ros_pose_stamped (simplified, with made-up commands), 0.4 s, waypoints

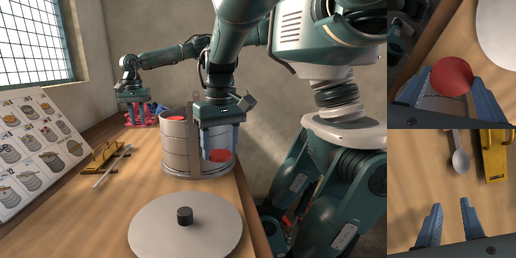R 601 -154 114, 0 0 -100, 100 -1 0, 26. L 315 159 103, 3 -7 -100, 93 37 0, 57. Base. Camera 340 657 306, 6 -96 -28, -100 -5 -6
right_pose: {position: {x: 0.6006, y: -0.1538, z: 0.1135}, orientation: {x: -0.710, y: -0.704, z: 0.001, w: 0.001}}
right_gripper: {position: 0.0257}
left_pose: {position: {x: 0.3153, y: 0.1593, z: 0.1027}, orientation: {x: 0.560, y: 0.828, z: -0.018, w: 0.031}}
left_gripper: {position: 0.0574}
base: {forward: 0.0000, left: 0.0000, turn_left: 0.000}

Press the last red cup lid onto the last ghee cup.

right_pose: {position: {x: 0.6006, y: -0.1537, z: 0.1136}, orientation: {x: -0.710, y: -0.704, z: 0.001, w: 0.001}}
left_pose: {position: {x: 0.3152, y: 0.1601, z: 0.1185}, orientation: {x: 0.560, y: 0.828, z: -0.018, w: 0.029}}
left_gripper: {position: 0.0447}
